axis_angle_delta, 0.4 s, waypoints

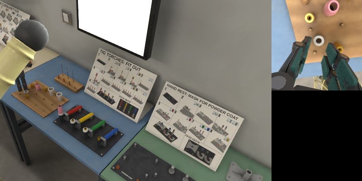R 576 106 65, 0 0 -100, -42 -91 0, 33. Base. Camera 21 -1010 1026, 66 39 -64, 57 -81 10

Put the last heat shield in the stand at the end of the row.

position: 0.1 -0.1 -3.8; rotation: 0.46 -0.87 -0.14 0.1
base: 0.0 0.0 0.0
